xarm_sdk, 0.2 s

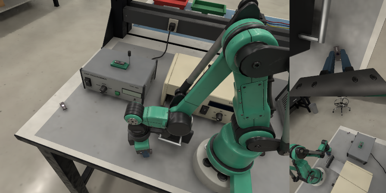R 213 29 15, -19 -8 -98, -39 92 0, 15. Camera 167 282 504, 17 -68 -72, -95 -31 7
arm.set_servo_cartesian([212.6, 29.2, 14.8, -179.9, -12.1, -157.4])
arm.set_gripper_position(164)

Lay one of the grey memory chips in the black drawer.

arm.set_servo_cartesian([212.6, 29.1, 16.8, -179.9, -12.1, -157.6])
arm.set_gripper_position(118)
